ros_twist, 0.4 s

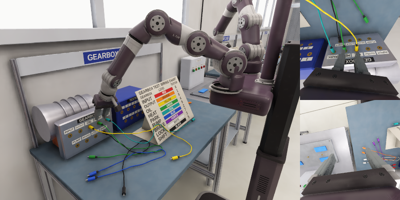R 332 -421 1178, 0 0 -100, 0 100 0, 94. L 527 488 1041, 46 2 -89, 24 96 14, 29. Base. Camera -156 966 1431, 58 -73 -36, -78 -62 0

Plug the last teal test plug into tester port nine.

right_twist: {linear: {x: 0.000, y: 0.000, z: 0.000}, angular: {x: 0.00, y: 0.00, z: 0.00}}
right_gripper: {position: 0.094}
left_twist: {linear: {x: -0.118, y: -0.073, z: -0.004}, angular: {x: 0.50, y: 0.21, z: -0.64}}
left_gripper: {position: 0.030}
cmd_vel: {linear: {x: 0.000, y: 0.000}, angular: {z: 0.000}}
